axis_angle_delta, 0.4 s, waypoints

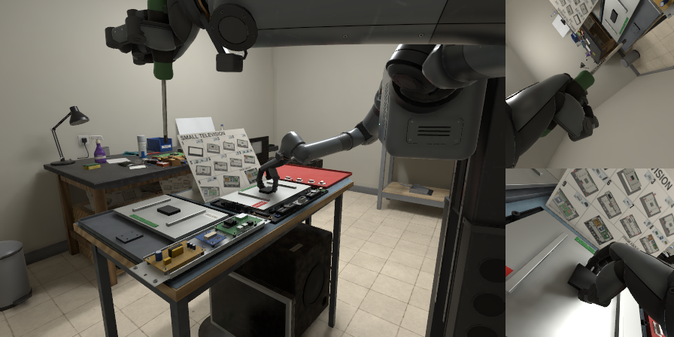R 523 -248 43, 1 0 -100, 95 -30 1, 42, tips 16 17 123, 26 75 124, 6 75 124, -14 43 56. L 515 492 453, 88 45 -12, -44 89 13, 0, tips 23 -36 94, 25 -44 66, 6 -38 66, -13 -38 60. Base. Camera 195 796 370, 34 -91 -22, -94 -35 -1

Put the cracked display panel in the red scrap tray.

right position: -0.3 -0.6 2.1; rotation: -0.56 -0.83 0.00 0.1; gripper: 2.7; thumb: 0.4 3.8 -1.2; index: -0.2 -2.0 -0.5; middle: 0.0 -1.8 -0.6; ring: 0.0 0.0 0.0
left position: -0.1 0.0 0.0; rotation: -0.82 0.57 0.01 0.1; thumb: 0.0 -0.1 0.0; index: 0.0 -0.1 -0.2; middle: 0.0 0.1 -0.6; ring: 0.0 0.0 0.0
base: 0.0 0.0 0.0
